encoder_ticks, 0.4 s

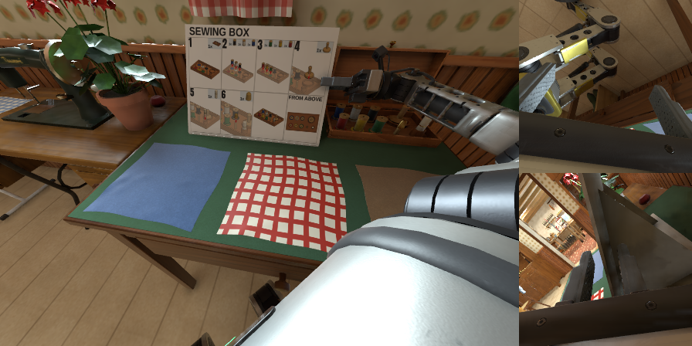R joints 130 105 -128 81 -10 66 -60, 421 -486 934, 70 71 0, 62 -61 -49, 28. L joints 69 119 -51 134 133 -94 -81, 191 334 893, -8 -36 -93, 97 -23 0, 110. Torso joints 231. Base. Head -35 46. Camera 106 -46 1105, 57 -40 -72, -57 -82 0
3531,3237,596,2966,1937,2801,1362,28,2831,3397,1470,3573,3564,978,1126,110,231,0,0,2048,1649,2572

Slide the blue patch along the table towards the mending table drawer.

3519,3256,627,2936,1921,2851,1372,35,2831,3397,1470,3573,3564,978,1126,110,231,0,0,2048,1649,2572
